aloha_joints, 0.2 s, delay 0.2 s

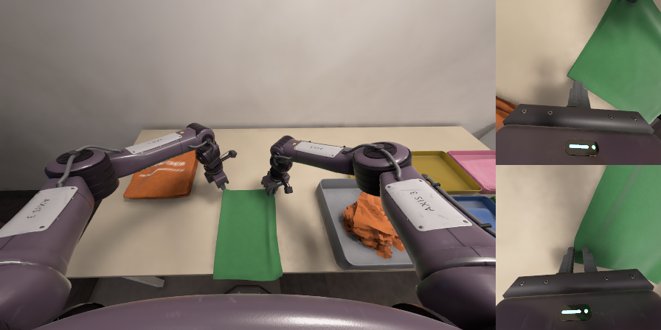R joints 76 13 -114 53 -58 9 109, 558 -109 14, -3 8 -100, -44 89 8, 16. L joints 73 24 -93 66 -70 -4 70, 552 109 75, 0 -14 -99, -87 -49 7, 0. Torso joints 813. Base. Head 0 50. Camera 134 0 724, 64 0 -77, 0 -100 0
[1.275, 0.415, -1.620, 1.151, -1.215, -0.074, 1.227, 0.00, 1.331, 0.223, -1.997, 0.931, -1.011, 0.157, 1.901, 0.15, 0.813, 0.000, 0.000, 0.000, 0.001, 0.874]

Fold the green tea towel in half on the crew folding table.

[1.275, 0.416, -1.619, 1.152, -1.215, -0.074, 1.227, 0.00, 1.333, 0.225, -1.993, 0.941, -1.015, 0.153, 1.906, 0.15, 0.813, 0.000, 0.000, 0.000, 0.000, 0.874]
